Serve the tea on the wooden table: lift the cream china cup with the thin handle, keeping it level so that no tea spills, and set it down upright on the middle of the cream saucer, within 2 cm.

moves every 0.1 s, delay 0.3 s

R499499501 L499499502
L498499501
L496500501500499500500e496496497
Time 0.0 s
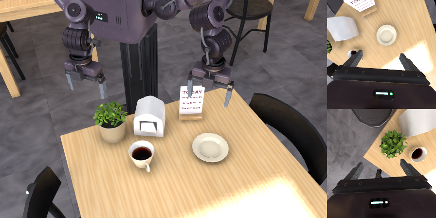C546 R435687451500600500594500465110e387590506 L537679434500600500594500465110e562596504

L493501500e492491496
L488502500500498500500e489489495
R500500502 L483503499500497500500e490493491
L480505497500496500500e494499487
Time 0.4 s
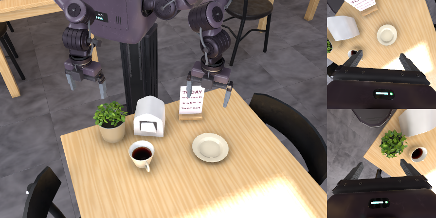C546 R435687450500600500594500465110e387590506 L536679434500600500594500466110e561595504

L477507495499495500500e494501483
L473509495499494500500
L469510494500493500500
L465510494500493500500
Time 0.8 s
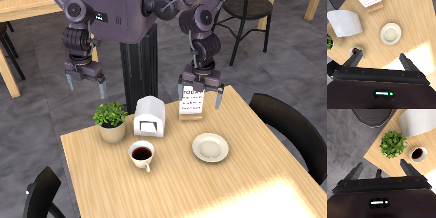C546 R435687451500600500594500465110e387590506 L528681432500600500596500470110e557592501

L464511493500493500500
L464513493499493501500
L464516492499492501500
L465518491500492500500
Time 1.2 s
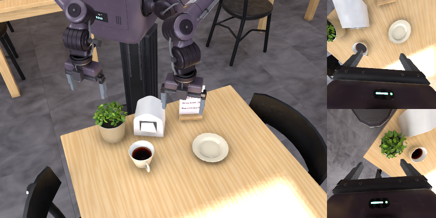C546 R435687451500600500594500465110e387590506 L514686429501600501598500481110e553593491

L465521492500492500500e480513469
L465523493499492501500e485522469
L469525495499492501500e486524472
L474526496499493500500e483520475
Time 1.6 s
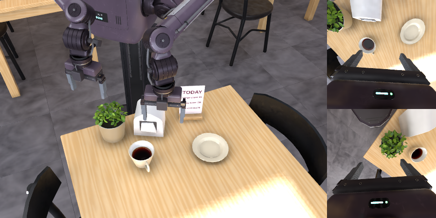C546 R435687451500600500594500465110e387590506 L499694424501600501600499493110e544593480

R499499502 L479527497500493500500e481515479
L484526498500494501500
L488525499499495501500
L491523500499495500500
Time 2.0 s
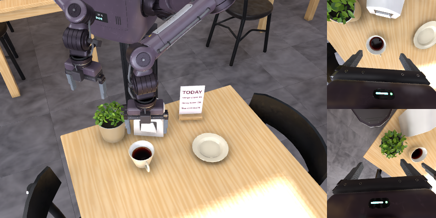C546 R435687451500600500594500465110e387590506 L487704422501600500600499503110e538602467

L495520500499496500500
L497516500500497501500
L499512501500497500500
L500507501e499508496
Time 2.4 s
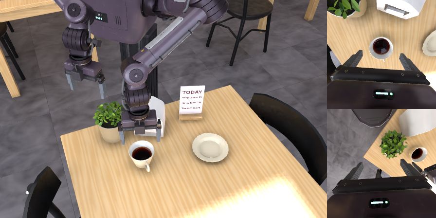C546 R435687451500600500594500465110e387590506 L481717420501600500599499513110e532607461

L500503501
hold
hold
hold
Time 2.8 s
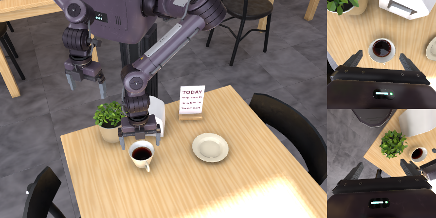C546 R435687451500600500594500465110e387590506 L481722420500600500599500516110e531611459

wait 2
L499498502
L499498503
hold
L500499501
hold
L500500501
